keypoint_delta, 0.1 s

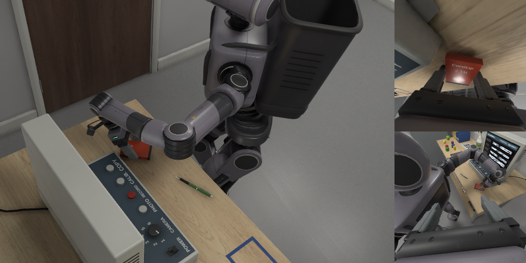R -20 748 1345, 26 57 -78, -92 -10 -38, 94. L -90 1125 936, 48 88 -4, 7 1 100, 65. Camera 1153, 8 74 67, 99 -11 0

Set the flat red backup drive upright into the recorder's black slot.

R500500500 L502470502499500491500500511
